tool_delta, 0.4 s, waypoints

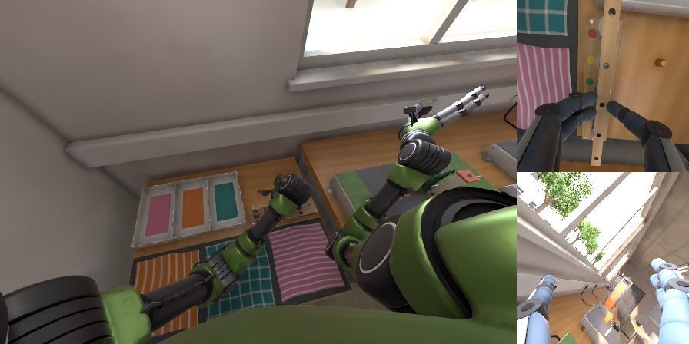R 550 304 462, 69 -36 62, 22 -72 -66, 126, tips 0 -75 146, 12 74 147, -12 74 147. L 92 666 315, 0 100 0, -22 0 98, 11, tips 0 13 144, 12 -15 145, -12 -15 145. Base. Head -10 55. Camera 791, 0 82 57, 100 0 0

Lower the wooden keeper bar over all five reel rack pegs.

R500500500t500500500i500500500m500500500 L501499506500500500489t500493497i500507498m500506498 B500500500
